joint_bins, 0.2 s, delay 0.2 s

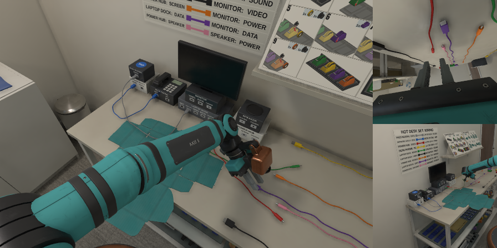R joints 1 2 112 -53 75 109, 647 -184 907, -1 -77 -64, 100 -2 0, 23. Camera 226 -213 1555, 53 43 -73, 66 -76 3

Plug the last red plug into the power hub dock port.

128 128 129 128 128 128 52
